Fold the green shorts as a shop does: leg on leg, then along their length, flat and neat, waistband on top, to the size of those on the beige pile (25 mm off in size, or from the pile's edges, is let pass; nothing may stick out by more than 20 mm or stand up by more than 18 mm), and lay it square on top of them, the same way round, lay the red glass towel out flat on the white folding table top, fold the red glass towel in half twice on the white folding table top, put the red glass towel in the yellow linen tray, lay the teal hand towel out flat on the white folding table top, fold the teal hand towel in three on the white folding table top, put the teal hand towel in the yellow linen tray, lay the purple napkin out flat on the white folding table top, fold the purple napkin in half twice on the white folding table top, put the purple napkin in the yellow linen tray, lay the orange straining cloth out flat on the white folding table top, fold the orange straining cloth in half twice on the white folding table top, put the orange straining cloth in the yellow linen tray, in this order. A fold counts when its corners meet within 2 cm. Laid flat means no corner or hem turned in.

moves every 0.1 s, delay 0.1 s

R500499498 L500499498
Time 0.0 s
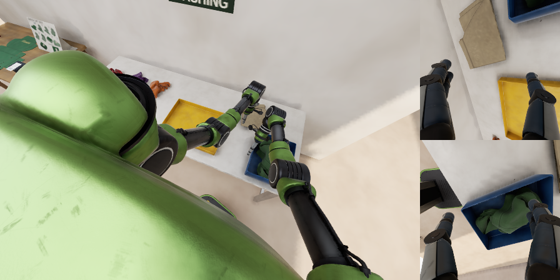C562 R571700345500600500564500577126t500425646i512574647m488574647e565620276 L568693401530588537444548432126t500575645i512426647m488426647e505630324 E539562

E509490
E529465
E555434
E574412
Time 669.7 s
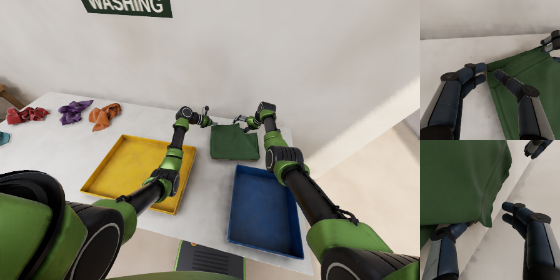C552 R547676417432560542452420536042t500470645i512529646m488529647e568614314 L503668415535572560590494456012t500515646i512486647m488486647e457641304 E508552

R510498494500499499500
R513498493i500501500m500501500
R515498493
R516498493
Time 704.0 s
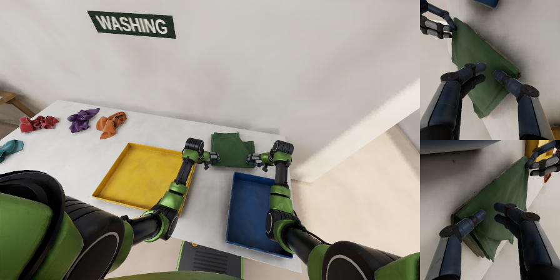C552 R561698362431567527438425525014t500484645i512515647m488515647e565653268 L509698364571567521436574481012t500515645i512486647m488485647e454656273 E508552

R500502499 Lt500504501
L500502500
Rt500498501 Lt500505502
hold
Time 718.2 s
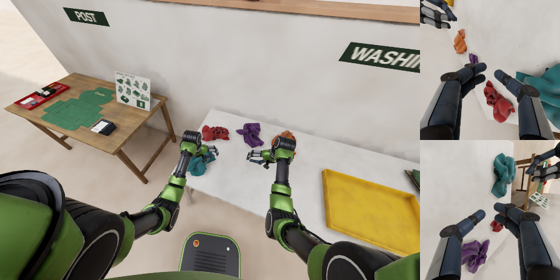C553 R561694358431567527437426524015t500483646i512515647m488515647e566656265 L506693365571567522436574480014t500516646i512486647m488485647e455658274 E508552

hold
hold
hold
B501500500
B507501501
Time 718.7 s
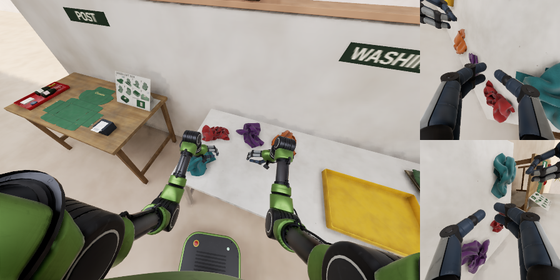C553 R561694358431567527437426524015t500483646i512515647m488515647e566656265 L507693365571567522436574480014t500516646i512486647m488485647e456658274 E508552

B516503502
B527505502
B537507503
B544509504
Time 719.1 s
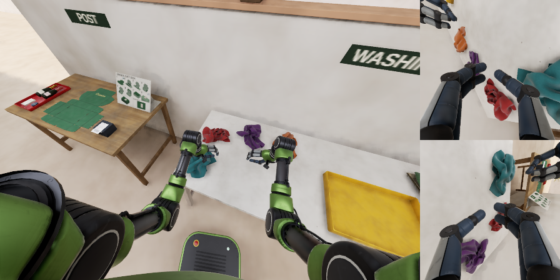C552 R558693368431567527437426524015t500483646i512515647m488515647e563655276 L504692376571567522436574481014t500516646i512486647m488485647e453657286 E508552

B548510505
B550509505
B548509504
B544508504
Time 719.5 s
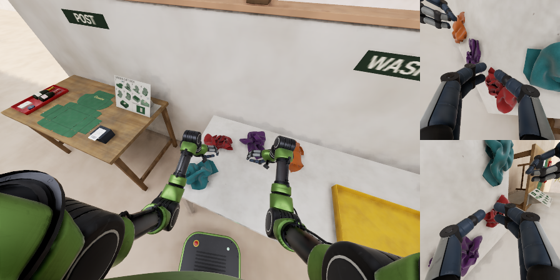C552 R560688365431567527437426525015t500483646i512515647m488515647e564649271 L505687372571567521436574481014t500516646i512486647m488485647e454651281 E508552

B537507504
B529505503
B518504501
B508502500
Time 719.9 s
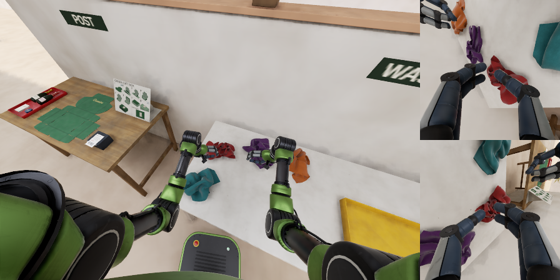C552 R561689365431567527437426525015t500483646i512515647m488515647e565650270 L506688372571567521436574481014t500516646i512486647m488485647e454652281 E508552

hold
hold
hold
hold
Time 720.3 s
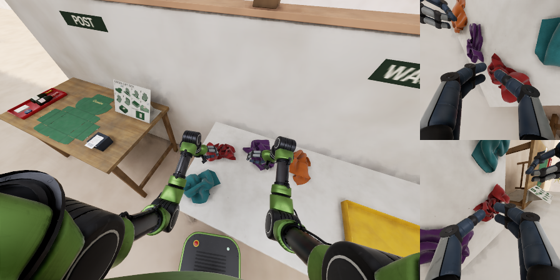C552 R563689359431567527437426524015t500483646i512515647m488515647e568651266 L509688367571567522436574481014t500516646i512486647m488485647e457653276 E508552

hold
hold
hold
hold
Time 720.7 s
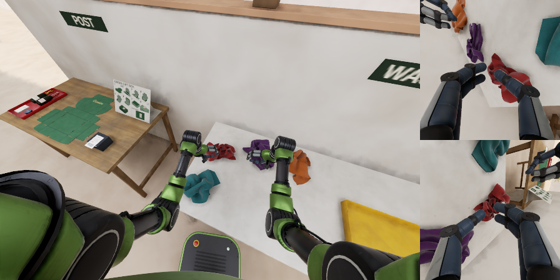C552 R563689361431567527437426525015t500483646i512515647m488515647e568651267 L508689368571567521436574481014t500516646i512486647m488485647e457653277 E508552

R499499499499503502500t500498500i500502500m500502500 L499497497499497498500t500503500i500497500m500497500
R499500501498507503500t500497500i500504500m500504500 L498496496498494495500i500496500
R498501504497511506500t500494500i500507500m500507500 L496495494497490492500t500509500i500491500m500492500
R497502505497515508500t500497500i500503500m500503500 L494493492496487490500t500503500i500497500m500497500
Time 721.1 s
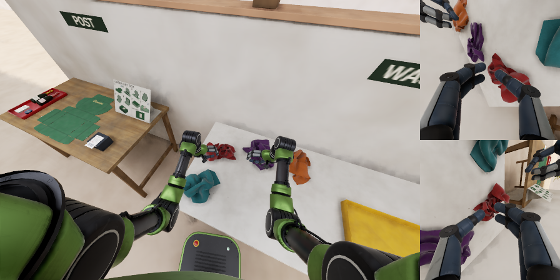C554 R558693354431566529440425528017t500482646i512516647m488516647e562655261 L504692362572566522438575479017t500518646i512484647m488483647e451657271 E508552

R496502505496517509500t500492500i500508500m500509500 L493492491496486488500t500510500i500490500m500490500
R497502504496518509500t500497500i500503500m500503500 L493491490495485487500t500502500i500497500m500497500
R497501504496518509500t500490500i500511500m500511500 L494492490495485487500t500510500i500489500m500489500
R497501504496518510500t500498500i500503500m500502500 L494492491495485487500t500502500i500497500m500497500
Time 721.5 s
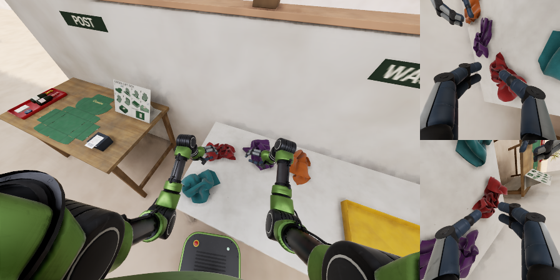C552 R562690363431561539454422541031t500475646i512523647m488523647e568651266 L506685365575557532453581465033t500526646i512476647m488476647e454655270 E508552

R497502505495517510500t500492500i500509500m500509500 L494492491494485487500t500510500i500490500m500490500
R496502505494517510500 L494492491494485487500t500510500i500490500m500490500
R496502505493517509500 L494492491493485488500
R496501505492517509500 L494492491492486488500
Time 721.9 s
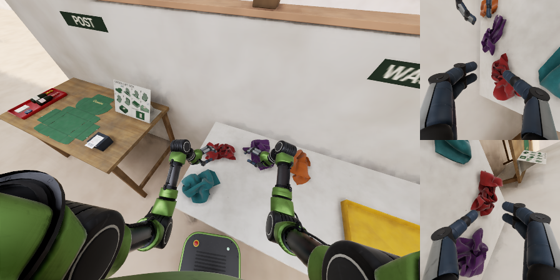C554 R556695359434556551474420554045t500469646i512531647m488531647e562656258 L500687357577548542473584453049t500534646i512467647m488468647e446661258 E508552

R496501504492516509500 L494491491492486487500
R496501505492516509500 L494492491492486487500
R496501505492516509500 L495492491492486487500
R496501505492517509500 L495492491492486487500
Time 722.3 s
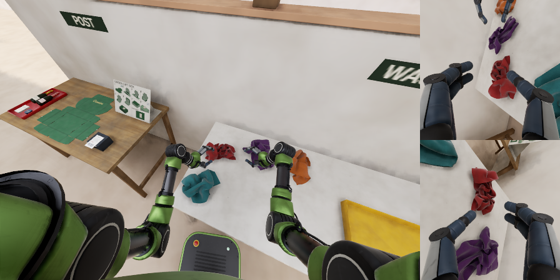C552 R560691368439554557494424565050t500466646i512533647m488533647e568652264 L502680360575541552496581442060t500539646i512462647m488462647e450657256 E508552

R496501505491516509500 L495492490491486487500
R496501505490516509500 L494492491491487488500
R497501506489515509500 L495492491490488488500
R497501506489515509500 L495491492490488487500
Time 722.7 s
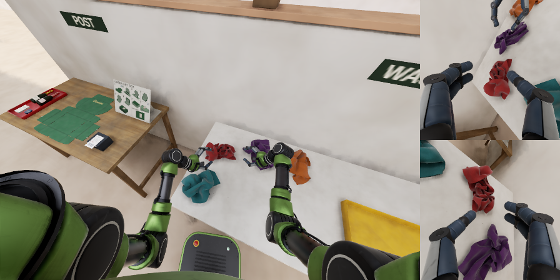C554 R554696364446555564516432572050t500466646i512533647m488533647e562656258 L496681352572536559517573434060t500539646i512462647m488462647e443662245 E508552

R497501506489514509500 L494492491490488487500
R496501505489514509500 L494491491490488487500
R496501505488515509500 L494491490489489487500
R497500505488515509500 L494491491489489487500
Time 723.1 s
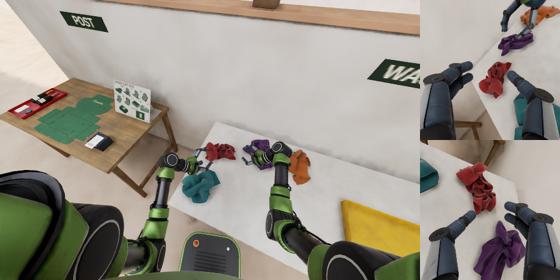C552 R558693373450558565535446576050t500466646i512533647m488533647e568651266 L498674355567533566539561430060t500539646i512462647m488462647e449658244 E508552

R497500506488514509500 L494492491489489487500
R496501506488513509500 L494492492489489487500
R496501506487513508500 L495492492488490486500
R496500506486512508500 L495491492488491486500
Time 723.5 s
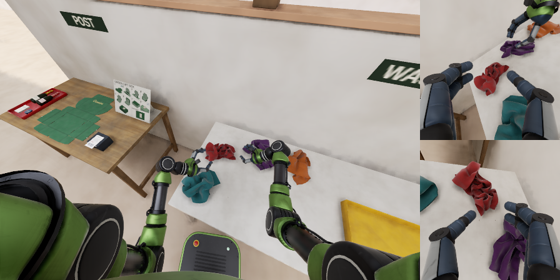C554 R552698368456562565555462574050t500466646i512533647m488533647e563654262 L492676346564533570555543429060t500539646i512462647m488462647e443661234 E508552

R497500505486512508500 L494491491488492486500
R497500505485512509500 L494492491488492486500
R497500505486512509500 L495491492488491486500
R497500505486512508500 L495492492488491487500
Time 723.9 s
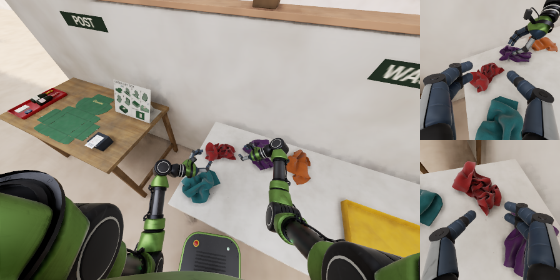C554 R551698371459569560569481570050t500466646i512533647m488533647e563653266 L490673344562533571569522431060t500539646i512462647m488462647e443661230 E508552

R497501505488510507500 L496493493489493489500
R498500504491507505500 L496494494492495492500
R499500502495504503500 L498496496495497495500
R499499500498502502500 L499498498
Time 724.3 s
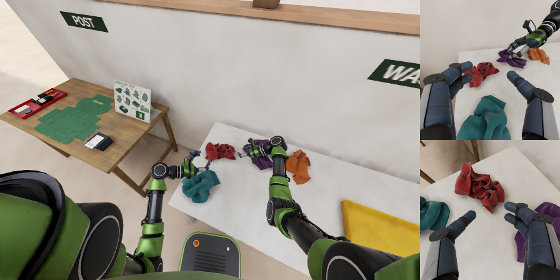C554 R550699373459574554578497562050t500466646i512533647m488533647e564651270 L488670342560535572576503436060t500539646i512462647m488462647e444660226 E508552

R500499499
hold
hold
hold
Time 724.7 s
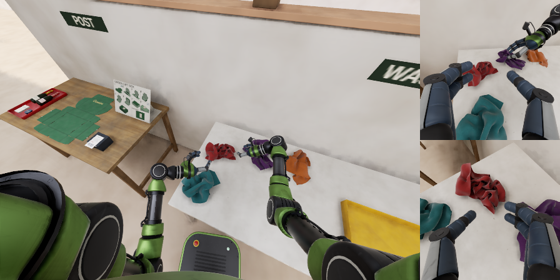C554 R550699373459574553579500561050t500466646i512533647m488533647e564650271 L488670341559535572577500437060t500539646i512462647m488462647e444660226 E508552

R500503499e500504501 L500503499e500504501
R499510499e500511501 L500510499e500511501
R499519499e500519501 L500519499e500519501
R499527499e500523501 L499527499e500524500
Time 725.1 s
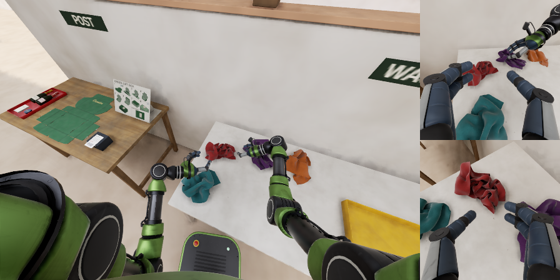C552 R551695381459574553579500562050t500466646i512533647m488533647e566645279 L489666349559535573578500437060t500539646i512462647m488462647e445655233 E508552

R500531499e500525502 L499531499e500526500
R500529499e500525502 L499529499e500526500
R500526499e500525501 L500526499e500526501
R500524499e500525501 L500525499e500526501
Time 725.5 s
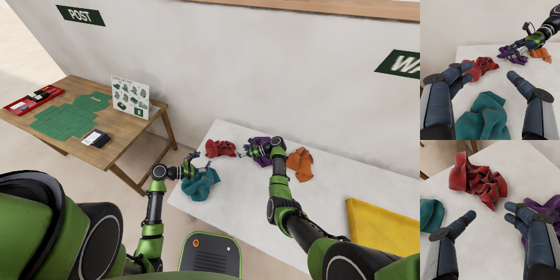C552 R553696383459574553579500562050t500466646i512533647m488533647e568645281 L491667351559535573578500437060t500539646i512462647m488462647e448655235 E508552

R500524499e500525501 L500525499e500526501
R500524499e500525501 L500525499e500526501
R500524499e500525501 L500524499e500526501
R500523499e500525501 L500523499e500526501
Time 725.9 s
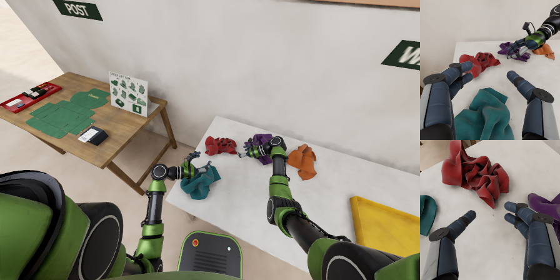C551 R549695385458574553578500562050t500466646i512533647m488533647e564644283 L487666352559535573578500437060t500539646i512462647m488462647e444654236 E508552

R500518499e500525500 L500518499e500525501
hold
hold
hold
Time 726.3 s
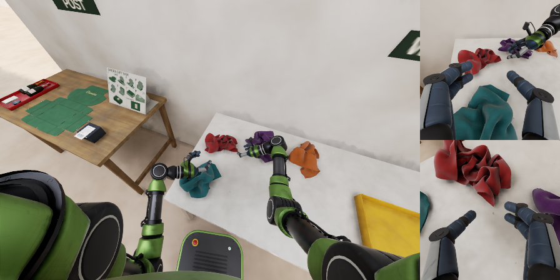C552 R551694380459574553579500562050t500466646i512533647m488533647e566645278 L489665348559535573578500437060t500539646i512462647m488462647e446655232 E508552

R499500499
hold
hold
R499502502500499499500i500499500m500499500
R498505504501499498500t500502500 L499500499
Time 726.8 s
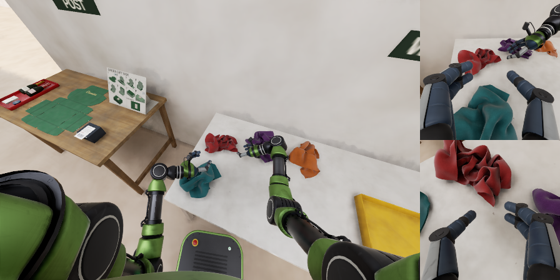C552 R551694380459574553579500562050t500466646i512533647m488533647e566645278 L489665348559535573578500437060t500539646i512462647m488462647e446655232 E508552

R495509508502498498500t500501500i500498500m500498500
R493512510502497498500i500499500m500499500
R492513512502496497500t500501500i500498500m500498500
R492513512502496497500i500499500m500499500
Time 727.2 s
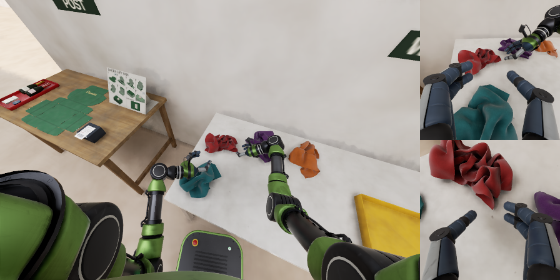C552 R550697383459574553577497564048t500467646i512532647m488532647e566644281 L489665348559535573578500437060t500539646i512462647m488462647e446655232 E508552

R492514511502496497500t500505498i500496499m500497499
R492514511502497498500t500502500i500499500m500499500
R492514510t500501500i500498500m500498500
R492514510
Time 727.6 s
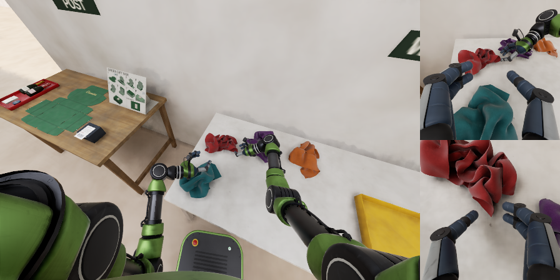C552 R547703387459574553574493567043t500470645i512530647m488530646e566640286 L489665348559535573578500437060t500539646i512462647m488462647e446655232 E508552

R493512508
R494509505
R497505503
hold
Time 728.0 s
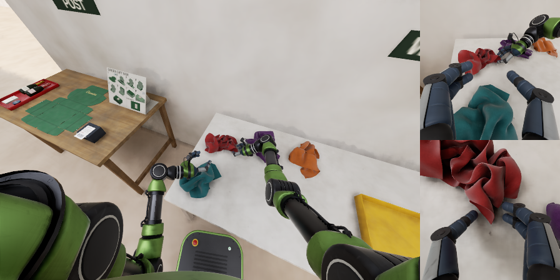C552 R544707394458574552573493568042t500470646i512529647m488529647e566637295 L489665351558535573578500438060t500539646i512462647m488462647e447655235 E508552

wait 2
Rt500504500i500497500m500496500
Rt500508498i500494499m500494499
Rt500503500i500497500m500497500
Rt500509497i500492498m500493498
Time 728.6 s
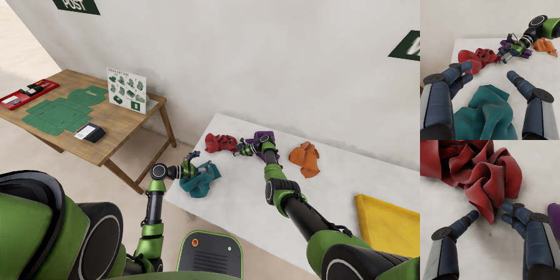C552 R544707391459574553574493567037t500473646i512527647m488527647e565636293 L489665348559535573578500437060t500539646i512462647m488462647e446655232 E508552

Rt500503500i500497500m500497500
R500498499t500504500i500496500m500496500
Ri500497501m500497501
Rt500502501m500497501
